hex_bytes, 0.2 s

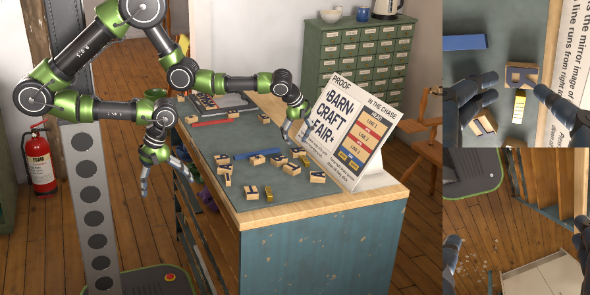R -168 780 1245, 27 96 5, 95 -27 17, 126, tips 0 -75 146, 12 74 147, -12 74 147. L 270 800 1583, 0 100 0, 98 0 22, 40, tips 0 29 146, 12 -28 147, -12 -28 147. Base. Camera 876, 0 47 89, 100 1 0

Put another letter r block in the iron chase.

8008008008008008000008008008008008008008008008007FE804809800800800AEC800800800800800800800800800800800800
